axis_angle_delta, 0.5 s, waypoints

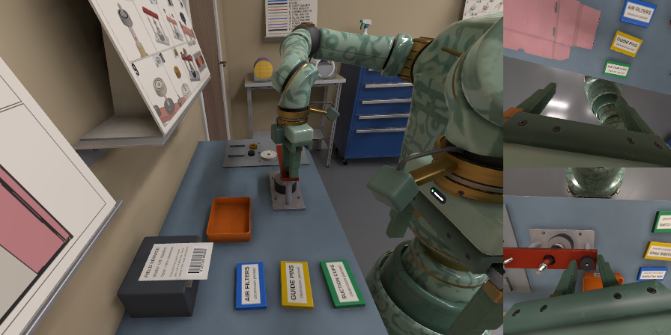R 447 -55 122, 1 0 -100, -24 97 0, 36. L 346 272 188, 0 0 -100, 0 -100 0, 110. Base. Camera 531 438 434, 2 -85 -53, -100 1 -4

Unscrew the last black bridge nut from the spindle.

right position: 0.1 0.0 0.0; rotation: 0.00 0.00 -1.00 68.4
left position: 0.0 0.0 0.0
base: 0.0 0.0 0.0
